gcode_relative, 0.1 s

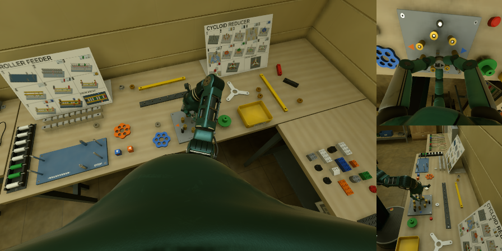R 533 -66 90, 0 0 -100, -23 -97 0, 20, tips 0 -18 151, 16 9 152, -17 10 152. Base. Camera 95 -5 792, 48 -4 -88, -8 -100 0

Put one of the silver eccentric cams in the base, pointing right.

G91 G1 X-0.1 Y0.0 Z-9.1 A0.0 B0.0 C0.0 S5.6
